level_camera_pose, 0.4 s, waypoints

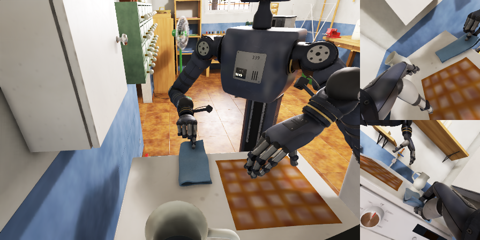R 36 448 619, 3 71 -70, 3 -70 -71, 0, tips 15 34 125, 16 52 126, 6 44 68, -10 40 61, -21 40 55. L 211 335 383, -5 100 -1, 98 5 17, 96, tips 15 12 123, 21 -106 124, 4 -106 125, -13 -107 122, -28 -104 102. Camera 1321, -1 48 88, 100 2 0
R509612405503571430503430429000t500500500i500500500m500500500r500500500l500500500 L553584346495600499598505517096t500500500i500500500m500500500r500500500l500500500

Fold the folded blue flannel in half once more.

R509607403502582443503443418000t502521492i504479491m500500496r500501497l500501497
